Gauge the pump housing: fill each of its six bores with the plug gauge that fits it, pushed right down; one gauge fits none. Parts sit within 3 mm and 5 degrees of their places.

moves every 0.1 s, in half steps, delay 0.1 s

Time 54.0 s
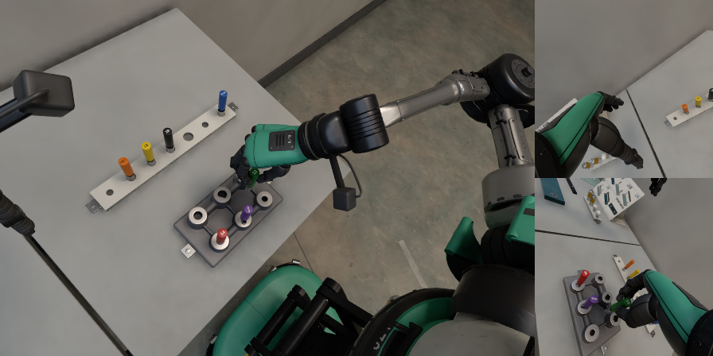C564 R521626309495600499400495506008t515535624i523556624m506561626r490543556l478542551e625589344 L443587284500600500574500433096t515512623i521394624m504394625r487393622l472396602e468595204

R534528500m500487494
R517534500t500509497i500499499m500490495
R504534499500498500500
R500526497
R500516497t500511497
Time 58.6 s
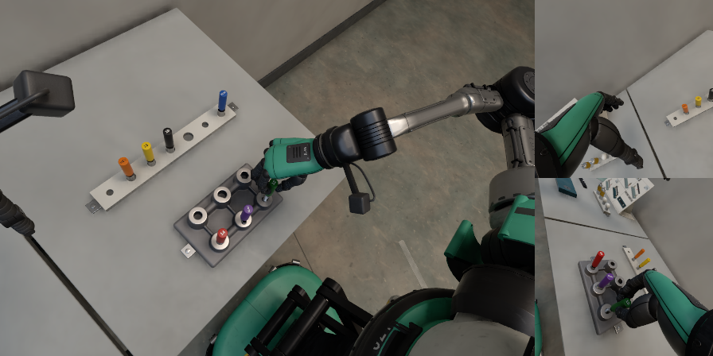C564 R530636309499600496400499503009t515534624i523556624m506560625r490543556l478542551e634592342 L443587284500600500574500433096t515512623i521394624m504394625r487393622l472396602e468595204

hold
hold
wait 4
R499500499
R499502499
hold
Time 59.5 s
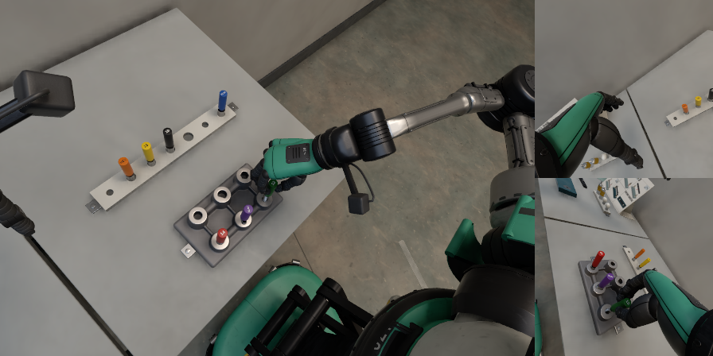C564 R530636309499600496400499503009t515534624i523556624m506560625r490543556l478542551e634591342 L443587284500600500574500433096t515512623i521394624m504394625r487393622l472396602e468595204

R500502500
R500504500
R500506500
hold
hold
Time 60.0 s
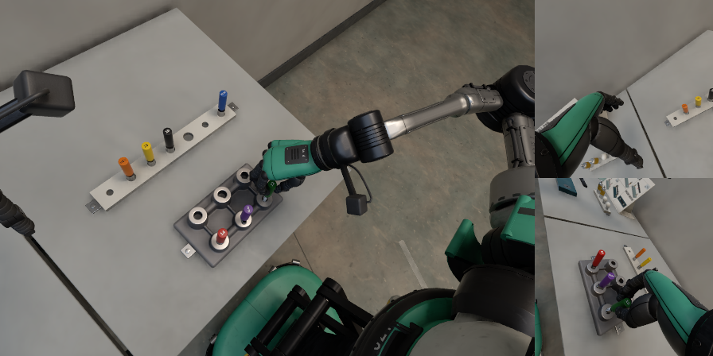C564 R530638309499600496400499503009t515534624i523556624m506560625r490543556l478542551e634591342 L443587284500600500574500433096t515512623i521394624m504394625r487393622l472396602e468595204

hold
R501502499
R500506500
R500508500
R501508499
R501508499
R500508500
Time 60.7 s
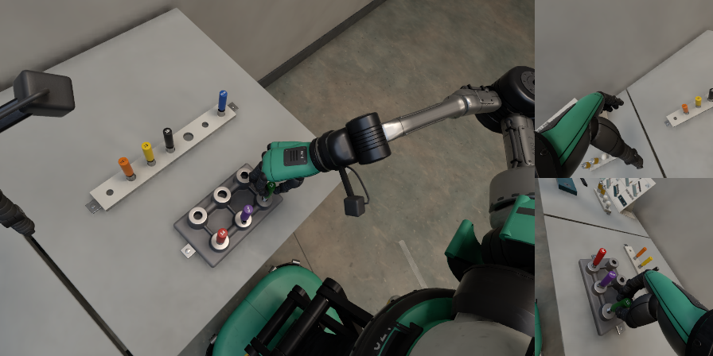C564 R530640308499600496400499503009t515534624i523556624m506560625r490543556l478542551e634592342 L443587284500600500574500433096t515512623i521394624m504394625r487393622l472396602e468595204

R500506500
R500506500
hold
R500502500
Rt500514495m499489495
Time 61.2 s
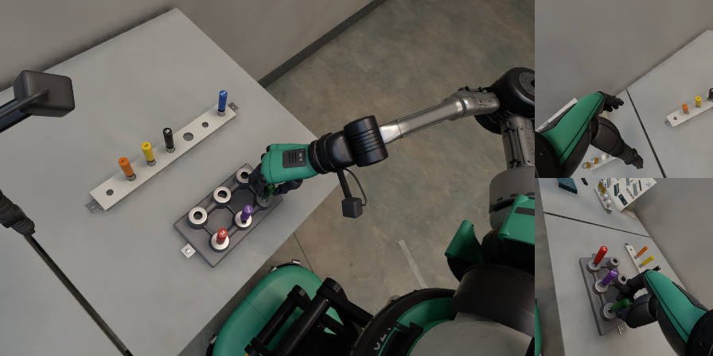C564 R530641309499600496400499503009t515534624i523556624m506560625r490543556l478542551e634592342 L443587284500600500574500433096t515512623i521394624m504394625r487393622l472396602e468595204

Ri500498499
Rt500515495i499497499
Rt500518494i499495499m500487494
Rt500519493i499495498m500486494
hold
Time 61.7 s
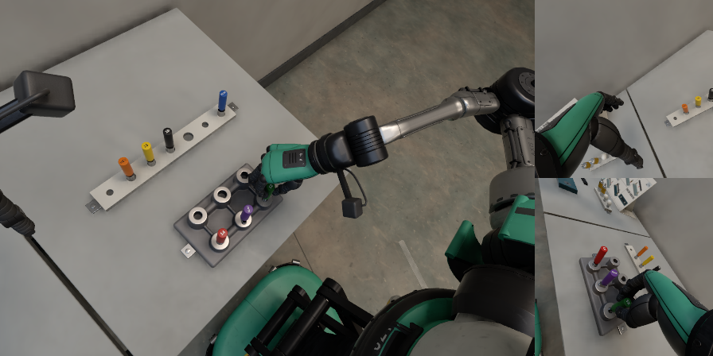C564 R530641309499600496400499503008t515535624i523556624m506560625r490543556l478542551e634592342 L443587284500600500574500433096t515512623i521394624m504394625r487393622l472396602e468595204

Rt500514495i499496498m500490495
Rt500505499i500499500m500496499
Rt500499500i500501501m500501500
Rt500499500i500502500m500501500
Rt500498500i500502500m500502500
Rt500498500i500503500m500502500
R501500499t500495500i500507501m500506500r500499501l500499501
Rt500489500i500513501m500510500r500499502l501498503
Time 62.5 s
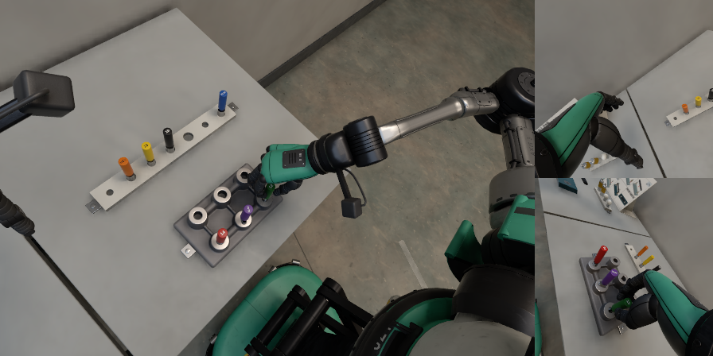C564 R530642309499600496400499503015t515531624i523559624m506563626r490543556l478542551e634592342 L443587284500600500574500433096t515512623i521394624m504394625r487393622l472396602e468595204

Ri500512501r500498506l501498505
Rr500499504
Rr500499507
Rl500500502
R500498500i500501500r500499503
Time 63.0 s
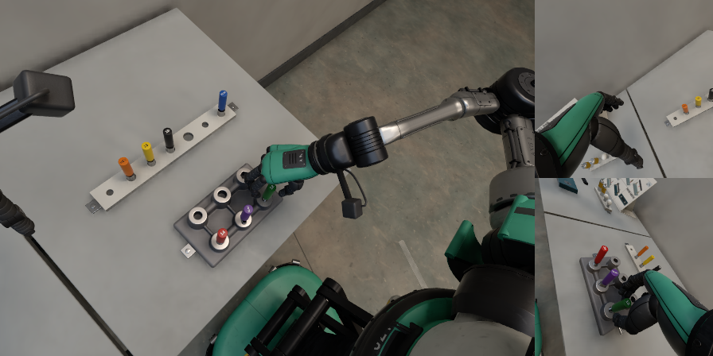C564 R530642308499600496400499503037t515521624i523572626m506573626r490540564l479539556e634592342 L443587284500600500574500433096t515512623i521394624m504394625r487393622l472396602e468595204

R500492500r500500501l500500502
R501486501r500500501l500500502
R501480501
R500476500
R500470500
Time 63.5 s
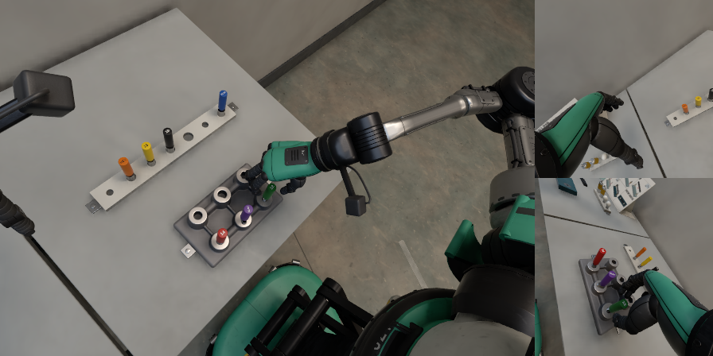C564 R530638309499600496400499503037t515521624i523573626m506573626r490540566l478539559e634591342 L443587284500600500574500433096t515512623i521394624m504394625r487393622l472396602e468595204

R497464500
R497462500
R500464500
R500476500
hold
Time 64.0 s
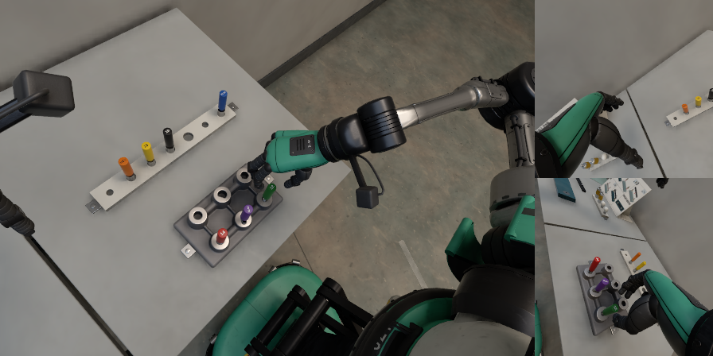C564 R530629309499600496400499503037t515521624i523573626m506573626r490540566l478539559e634589342 L443587284500600500574500433096t515512623i521394624m504394625r487393622l472396602e468595204

hold
hold
R499500501500504500500
R499500504500506500500
R497500508500510500500
R494498514500514500500
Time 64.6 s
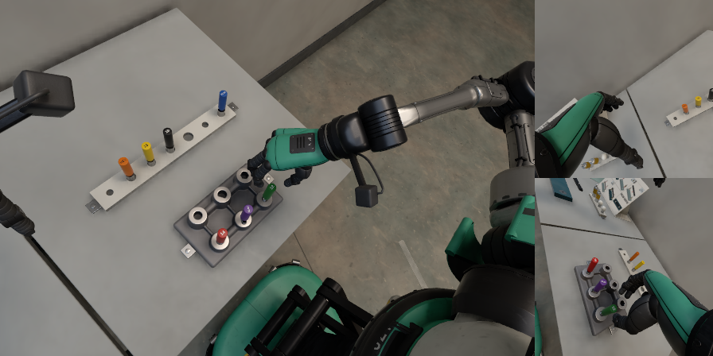C564 R530629310499600496400499506037t515521624i523573626m506573626r490540566l478539559e633589342 L443587284500600500574500433096t515512623i521394624m504394625r487393622l472396602e468595204

R490498518500520500500
R487498524500526500500
R487500527500528500500
R487500530501530501500
R486500528503532500500
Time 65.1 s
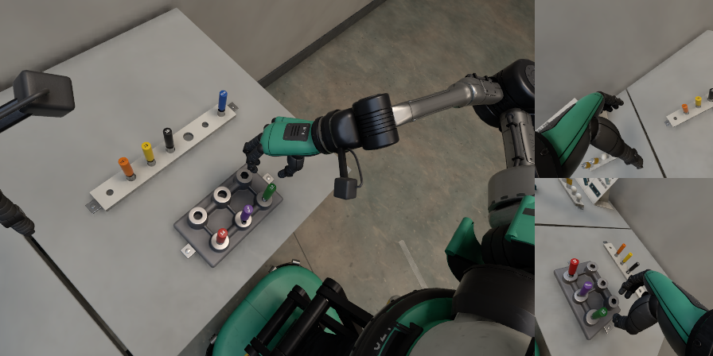C564 R526629316498600496404499528037t515521624i523573626m506573626r490540566l478539559e630589343 L443587284500600500574500433096t515512623i521394624m504394625r487393622l472396602e468595204

R487500527501532499500
R489498528500530500500e482492504
R489498531500530500500
R487498530501532499500
R487498530501532499500
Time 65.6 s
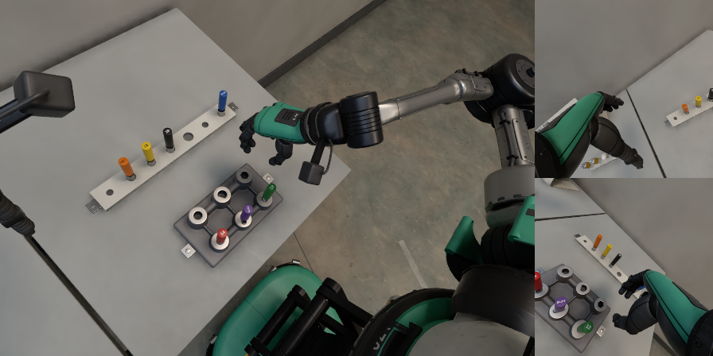C564 R522629324497600498418499557037t515521624i523573626m506573626r490540566l478539559e623588344 L443587284500600500574500433096t515512623i521394624m504394625r487393622l472396602e468595204

R487498530503530500500
R487498530503530500500
R489500528501532499500
R487500530500532500500
R487498530500530500500
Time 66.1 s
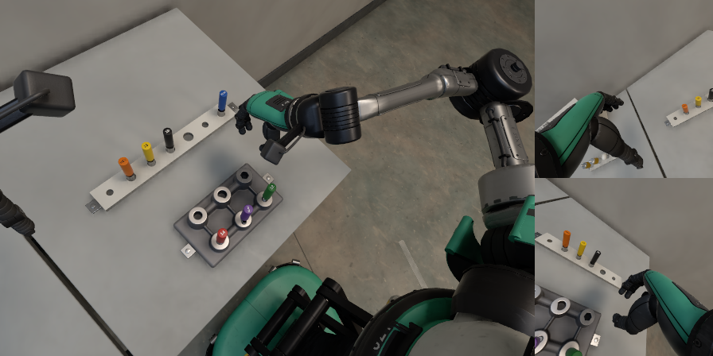C564 R519628333497600499438499579037t515521624i523573626m506573626r490540566l478539559e615587345 L443587284500600500574500433096t515512623i521394624m504394625r487393622l472396602e468595204

R487498530501530499500
R486498528501532499500
R486498528500532500500
R489498528501530501500
R489500528503530500500
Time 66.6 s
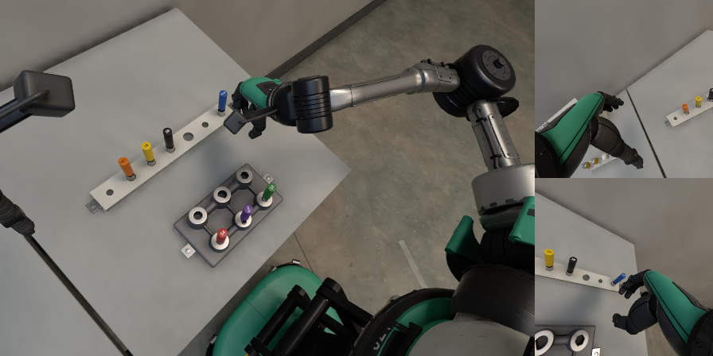C564 R515628341497600500464499593037t515521624i523573626m506573626r490540566l478539559e607587345 L443587284500600500574500433096t515512623i521394624m504394625r487393622l472396602e468595204

R487500530501530499500
R486500531501532499500
R487500530500532500500
R487500530500530500500
R487500530501530499500
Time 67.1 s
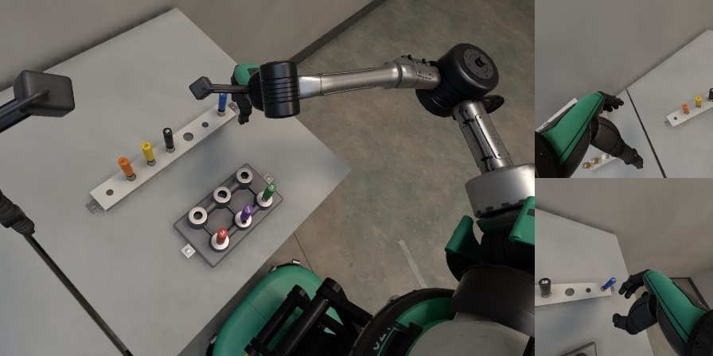C564 R511628349498600501492499600037t515521624i523573626m506573626r490540566l478539559e598587343 L443587284500600500574500433096t515512623i521394624m504394625r487393622l472396602e468595204

R486498528501532499500
R484498530500532500500
R486498531500530500500
R487498530501530499500e460484486
R486498528501530499500e460472483
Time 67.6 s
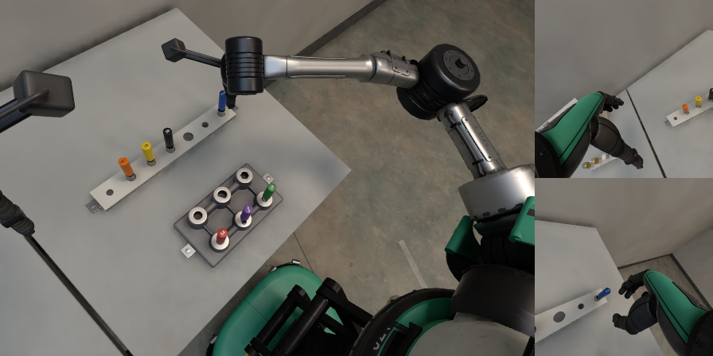C564 R508628356499600501518499598037t515521624i523573626m506573626r490540566l478539559e589587341 L443587284500600500574500433096t515512623i521394624m504394625r487393622l472396602e468595204

R486500528500532500500e462476481
R487504530500532500500e460484480
R489510528501528501500e462494481
R489514525501524501500
R493526516500516500500
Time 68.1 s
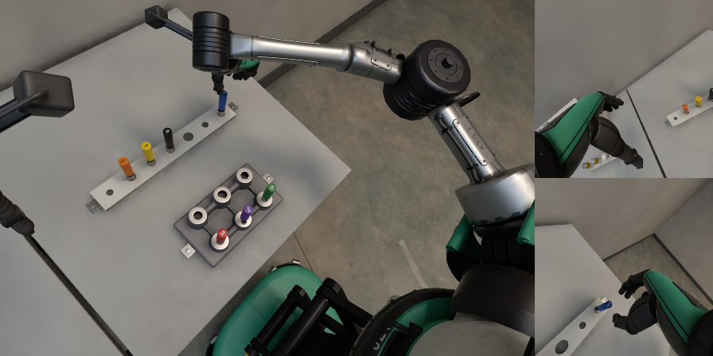C564 R504630364500600501545499589037t515521624i523573626m506573626r490540566l478539559e579582336 L443587284500600500574500433096t515512623i521394624m504394625r487393622l472396602e468595204

R499534507501508499500
R501528501
R501518499
hold
R500502500
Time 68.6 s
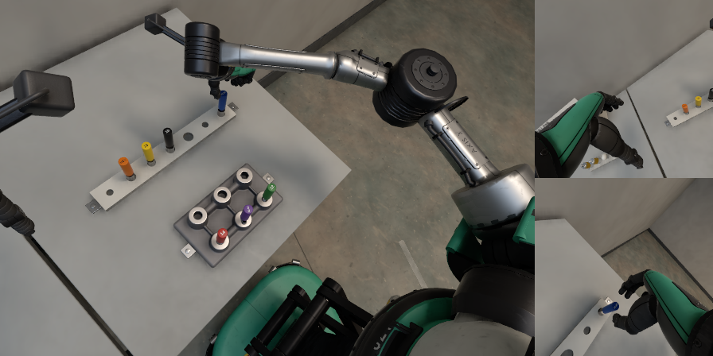C564 R504636366501600501550498587037t515521624i523573626m506573626r490540566l478539559e575585334 L443587284500600500574500433096t515512623i521394624m504394625r487393622l472396602e468595204

hold
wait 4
R499504499t500501500i500498499m500498499
R496510499t501508499i500495499m500495499r500500499
R497518500t500502500i500499500m500499500r499500500
R499524501t501508499i500497500m500496499r500500499l501500499
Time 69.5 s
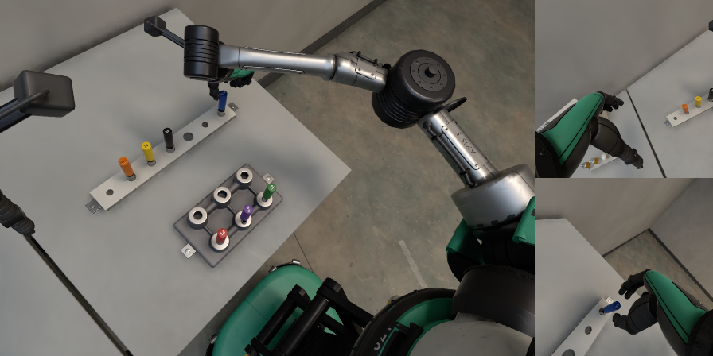C564 R503638366501600502550498587030t515524624i523570625m506570625r490540566l478539559e575586333 L443587284500600500574500433096t515512623i521394624m504394625r487393622l472396602e468595204

R499526501t500498500i500501500m500501500r500500501l501500501
R500524500
R501520499t499496501l500500501
R501516499
R500512500r500500499
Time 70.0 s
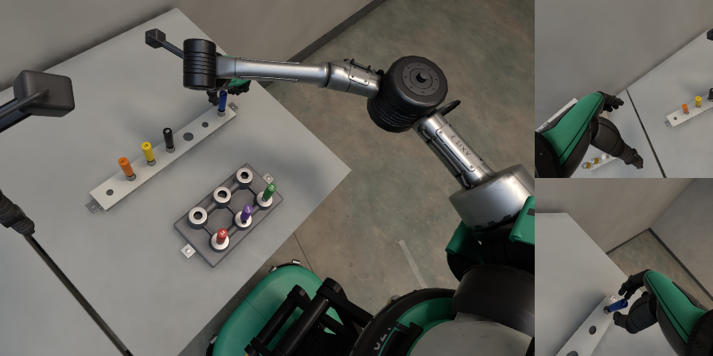C564 R503644366501600502550498587032t515523624i523571625m506570625r490540567l479539560e574589333 L443587284500600500574500433096t515512623i521394624m504394625r487393622l472396602e468595204

R500506500
hold
R501500499
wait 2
Rt500504500i500499501m500498501
Rt500509500i500493501m500492501
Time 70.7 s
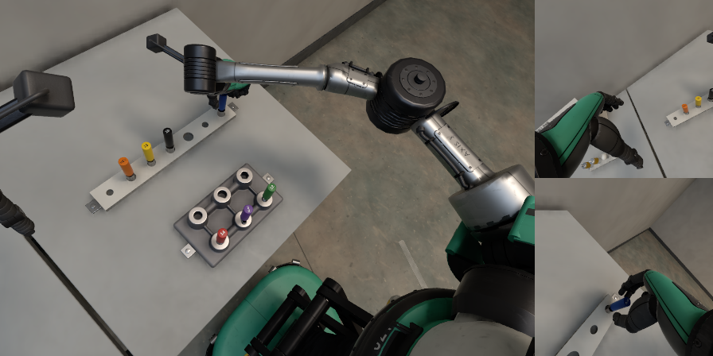C564 R503646366501600502550498587033t515523625i523571625m506571625r490540566l479539560e574589333 L443587284500600500574500433096t515512623i521394624m504394625r487393622l472396602e468595204

Rt500513500i500489500m500488500
Rt500503500i500495500m500497500
Rt501510497i499494498m500495497r500500499l500500499
Rt502519493i499491497m500490496r500500497l500500497
Rt502523491i499489496m500488495l501500497
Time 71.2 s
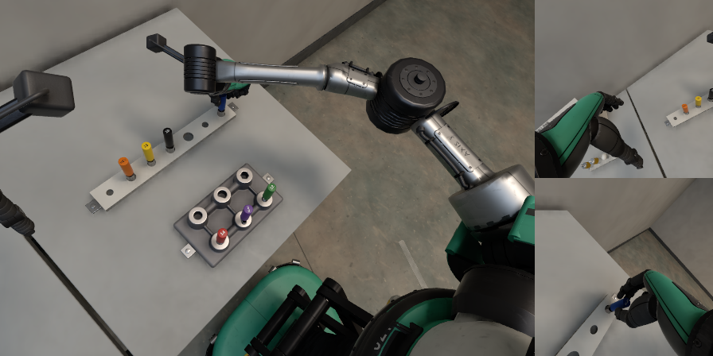C564 R503646366501600502550498587012t515535624i523561625m506562625r490540565l479539559e574589333 L443587284500600500574500433096t515512623i521394624m504394625r487393622l472396602e468595204

Rr500500497
Rm499489495r500500497l501501498
Rt502519493l501500498
Rr500500497l500500498
Rt501518493l500500498
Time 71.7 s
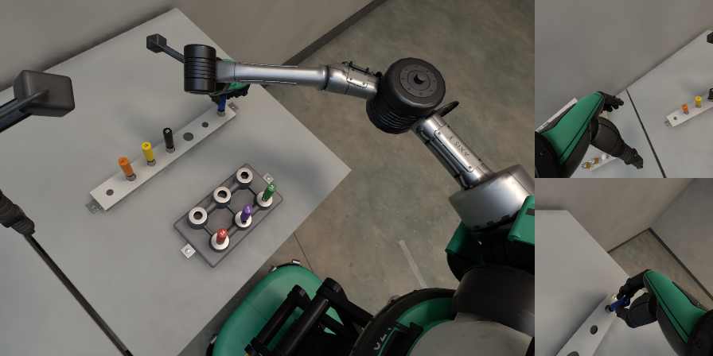C564 R503646366501600502550498587009t516536623i524559624m506561625r490540561l479540555e574589333 L443587284500600500574500433096t515512623i521394624m504394625r487393622l472396602e468595204

Ri498492498r500501497l500500498
hold
Rt501517494r500501498l500501498
Rt501516494i498493497m500490496
R499496499t501515494r499501499
Rm500491496r499501499l500501499
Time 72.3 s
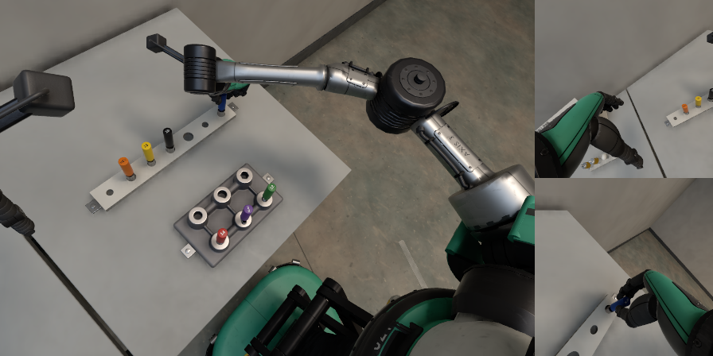C564 R503646366501600502550498587009t516536623i523559625m506561625r490541557l479541552e574589333 L443587284500600500574500433096t515512623i521394624m504394625r487393622l472396602e468595204

Rt500515495i499493498
hold
Rt501516494m500490496r500501499
R501496499
R500492500
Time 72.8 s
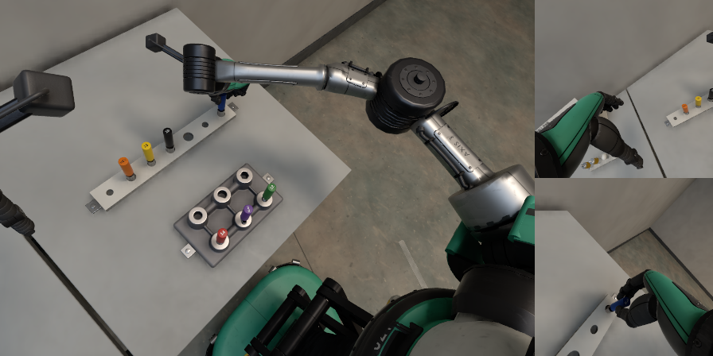C564 R503646366501600502550498587009t516536624i523559625m506561625r490542556l478541551e574589333 L443587284500600500574500433096t515512623i521394624m504394625r487393622l472396602e468595204

R500484500
R500476500t500515495i499494498m499491496
R500468500
R501460501t501517494i499493498m499490496
R503450500500498500500t501519493i498492497m500489495
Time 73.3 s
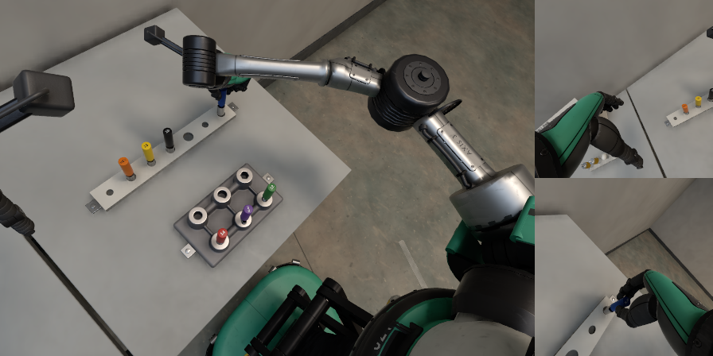C564 R503640366501600502550498587009t515536624i524559625m506561625r490543556l478541551e574586333 L443587284500600500574500433096t515512623i521394624m504394625r487393622l472396602e468595204

R504440493500492500500t501521491i498490496m500488494
R503446483500482500500t501520492
R503462475500474500500i499491497
R503476472500470500500
R503484469500468500500
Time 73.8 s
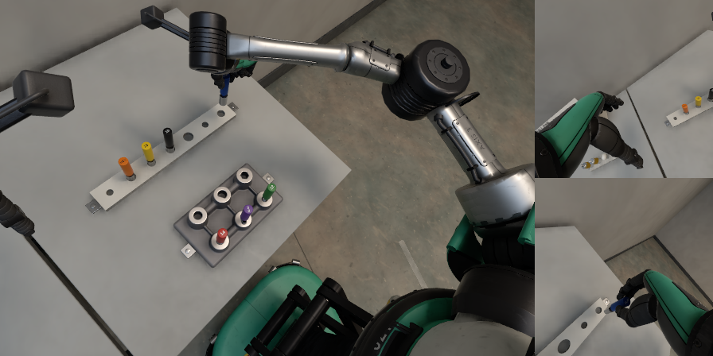C564 R503628362500600502536498593009t515536624i524559625m506561625r490543556l478541551e580580336 L443587284500600500574500433096t515512623i521394624m504394625r487393622l472396602e468595204

R503490469500468500500
R503494469499468501500
R503496469499468501500
R502496470500468500500t501519493i498492497m499489495
R502496470500468500500
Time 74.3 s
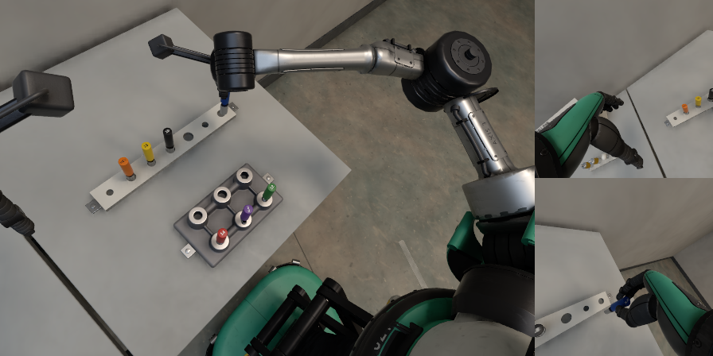C564 R504626354499600502510498599008t515536624i524558625m506561625r490543556l478541551e587579339 L443587284500600500574500433096t515512623i521394624m504394625r487393622l472396602e468595204

R502498470499468499500
R502498470500468500500
R503498469499468501500
R504498470499468501500
R503496472500468500500
